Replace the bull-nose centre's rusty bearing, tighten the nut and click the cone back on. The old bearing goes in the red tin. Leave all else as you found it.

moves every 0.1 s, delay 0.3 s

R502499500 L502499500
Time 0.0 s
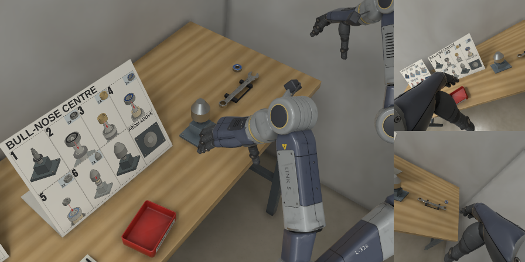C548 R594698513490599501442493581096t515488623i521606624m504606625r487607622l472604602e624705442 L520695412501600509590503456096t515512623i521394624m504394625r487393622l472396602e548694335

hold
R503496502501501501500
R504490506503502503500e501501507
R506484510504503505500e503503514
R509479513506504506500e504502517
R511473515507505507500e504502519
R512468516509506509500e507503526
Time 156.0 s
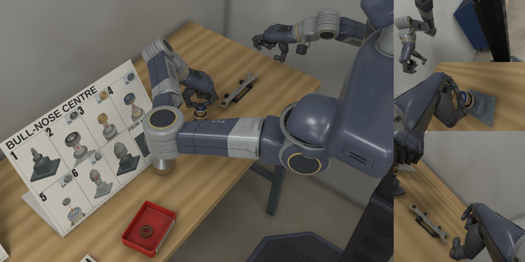C548 R556731541479596518414473544028t516517607i516577607m506543574r490540566l479539560e663717529 L503740491500600501401500489004t519467607i518440609m506455563r490457556l478458550e485684416

hold
hold
L500499498500500500500
Lt500477485
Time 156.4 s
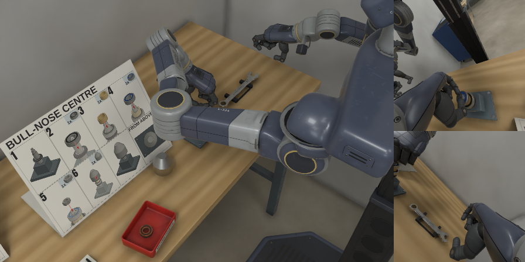C548 R556731541479596518414473543028t516517607i516577607m506543574r490540566l479539560e663717529 L503740491500600501402500522004t519468607i518440609m506455563r490457556l478458550e487682426

hold
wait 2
L501500498499490501500t499488494i503514492
L501500497499479501500t501500500i500501500
L500500497500469500500t500502500i499499500e491503469
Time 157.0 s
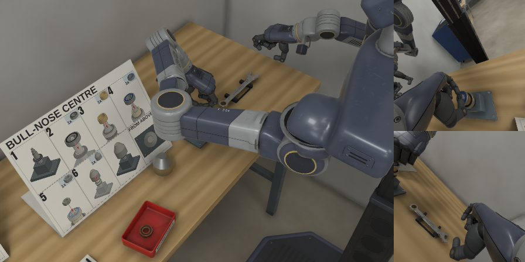C548 R556731541479596518414473543028t516517607i516577607m506543574r490540566l479539560e663717529 L503740491501600501402500522004t519467607i518440609m506455563r490457556l478458550e488682426

L499500497500461500500t501503500i499497500
L500500498500457500500t501504501i499496500e492500457
L500499499501457500500t500507500i499491499m500501503r500501502l500501501
L499498499501457500500t499507500m500501506r500502506l501502505e497494459
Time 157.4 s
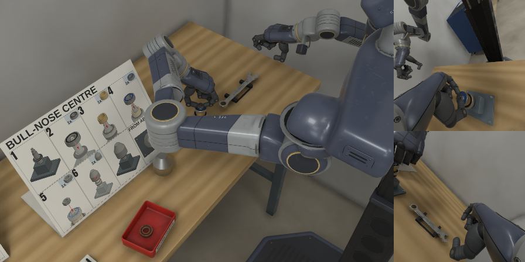C548 R556731541479596518414473543028t516517607i516577607m506543574r490540566l479539560e663717529 L503740491499600499401499486007t518469608i518439609m506455563r490457556l478458550e485683418

L499499499501457500500t499502499i500496499r500501504l500501504
L500499499501457500500t499499499m500500506r501503504l501501506e499476473
L501499499501458500500m500500506r500501505e501458484
L500499498500464500500l501501504
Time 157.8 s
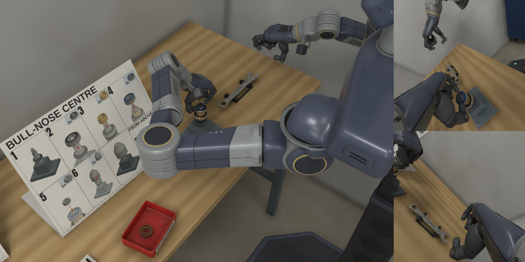C548 R556731541479596518414473543028t516517607i516577607m506543574r490540566l479539560e663717529 L503740491500600499431499428018t518477608i517431608m506457567r490459559l478460553e483681400

L501499498500471500500r500499503e505456505
L501499499501474500500
L501499499500475499500r500500501e504480509
L502500498500474499500e499507504
